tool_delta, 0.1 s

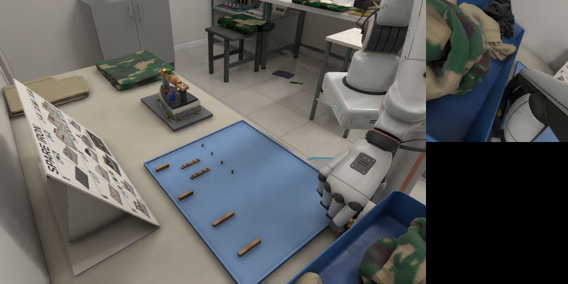R 297 549 393, 0 100 0, -79 0 -61, 7, tips 25 45 154, 25 85 157, 9 62 95, -14 57 84, -30 58 76. Base. Camera 551, -1 61 79, 100 2 0

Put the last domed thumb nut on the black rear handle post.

R489503469500500500493t500504499i501495498m500500496r500501497l500501497 B500500500
